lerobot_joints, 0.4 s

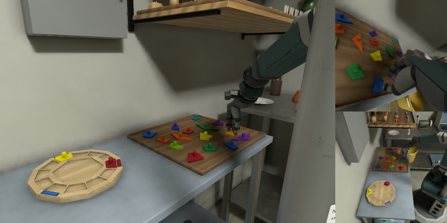R joints 7 -9 126 29 0, 480 -39 80, -5 1 -100, 99 -13 -5, 24, tips 15 27 124, 24 66 125, 6 66 125. Torso joints 395. Base. Camera -216 356 367, 94 -20 -28, -20 -98 1
{"j1.pos": 7.4, "j2.pos": -8.9, "j3.pos": 125.5, "j4.pos": 29.3, "j5.pos": 0.1, "grip.pos": 25, "thumb_x.pos": 15.0, "thumb_y.pos": 27.0, "thumb_z.pos": 124.4, "index_x.pos": 23.9, "index_y.pos": 65.8, "index_z.pos": 125.2, "middle_x.pos": 6.4, "middle_y.pos": 66.3, "middle_z.pos": 125.2, "t1.pos": 394.8, "forward.pos": 0.0, "left.pos": 0.0, "turn_left.pos": 0.0}

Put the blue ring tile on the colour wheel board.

{"j1.pos": 7.5, "j2.pos": -6.9, "j3.pos": 128.7, "j4.pos": 24.0, "j5.pos": -0.1, "grip.pos": 25, "thumb_x.pos": 15.2, "thumb_y.pos": 27.1, "thumb_z.pos": 124.5, "index_x.pos": 23.9, "index_y.pos": 65.8, "index_z.pos": 125.2, "middle_x.pos": 6.4, "middle_y.pos": 66.3, "middle_z.pos": 125.2, "t1.pos": 394.8, "forward.pos": 0.0, "left.pos": 0.0, "turn_left.pos": 0.0}
